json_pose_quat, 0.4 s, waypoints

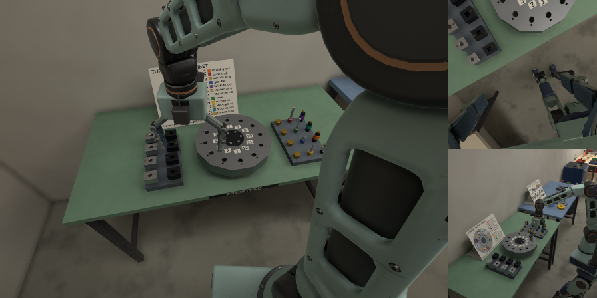R 363 235 305, 0 0 -100, 0 -100 0, 138. Base. Camera -2 138 724, 65 2 -76, 3 -100 0
{"arm": {"position": [0.363, 0.235, 0.305], "rotation": [0.000, -1.000, 0.000, 0.000], "gripper": 0.138}, "base": [0.000, 0.000, 0.000]}

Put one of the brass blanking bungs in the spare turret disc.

{"base": [0.010, 0.000, 0.000]}
